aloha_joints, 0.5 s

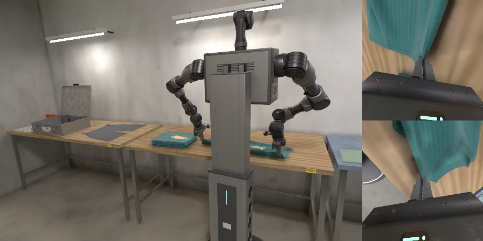R joints 57 19 -119 108 -60 -63 -88, 357 -160 52, 37 -4 -93, 92 -10 37, 4. L joints 64 60 -129 96 -6 -26 -164, 423 448 52, 38 -4 -93, -92 10 -38, 5. Torso joints 939. Base. Camera -1199 -413 646, 82 53 -23, 54 -84 -6
[1.122, 1.048, -2.256, 1.683, -0.113, -0.458, -2.867, 0.04, 0.995, 0.338, -2.078, 1.880, -1.047, -1.102, -1.542, 0.04, 0.939, 0.000, 0.000, 0.000]

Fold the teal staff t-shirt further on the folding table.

[1.263, 1.082, -2.210, 1.755, -0.298, -0.455, -2.799, 0.00, 1.109, 0.364, -2.000, 1.959, -1.218, -1.013, -1.443, 0.06, 0.940, 0.000, 0.000, 0.000]
